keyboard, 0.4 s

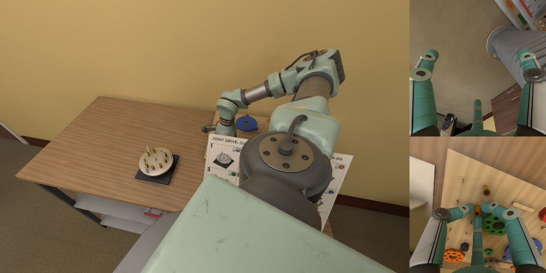R 89 626 508, 0 100 0, 37 0 93, 18, tips 0 -17 146, 15 8 147, -15 8 147. L -427 243 -157, 0 100 0, 53 0 85, 142, tips 0 82 147, 71 -41 147, -71 -41 147. Base. Head -58 48. Camera 672, 0 74 67, 100 0 0

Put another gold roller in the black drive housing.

R> x18 thumb 0 7 0 index -7 -4 -1 middle 8 -4 0
